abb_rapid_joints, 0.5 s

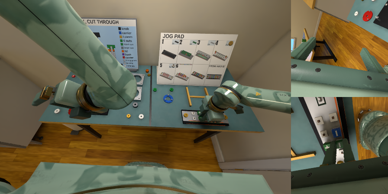R joints 86 63 -105 122 -134 84 129, 385 -277 810, 0 1 -100, -100 0 0, 17. L joints 152 -1 -134 138 156 -105 139, 291 242 1047, 3 85 -53, 20 -52 -83, 110. Torso joints 289. Base. Camera 157 3 1312, 56 3 -83, 5 -100 0
T_ROB_R: MoveAbsJ [85.7,63.1,-104.5,122.0,-134.1,83.6,129.2], vmax, fine, tool0;
T_ROB_R: g_MoveTo 16.8;
T_ROB_L: MoveAbsJ [151.9,-0.6,-134.2,137.8,156.3,-104.9,139.4], vmax, fine, tool0;
T_ROB_L: g_MoveTo 110.0;
Set_torso [288.7];
Set_base [0.0,0.0,0.0];

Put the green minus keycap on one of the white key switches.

T_ROB_R: MoveAbsJ [85.8,63.2,-104.3,122.0,-134.0,83.7,129.3], vmax, fine, tool0;
T_ROB_R: g_MoveTo 31.8;
Set_base [-0.1,0.0,0.0];
